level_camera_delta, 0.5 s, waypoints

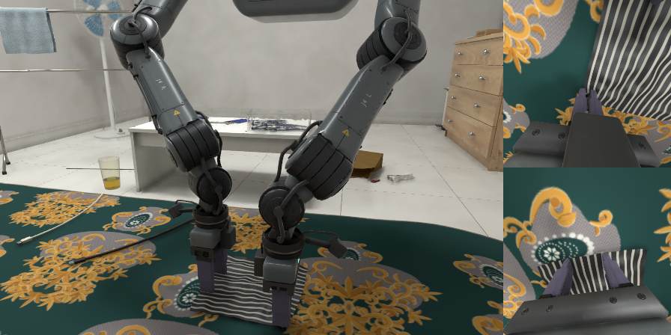R -83 423 619, 0 100 0, 31 0 95, 56. L 47 418 497, -1 100 -4, 23 4 97, 8. Base. Camera 584, 0 29 96, 100 1 0

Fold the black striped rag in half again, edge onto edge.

R500500501 L501503503500500500501 B500500500
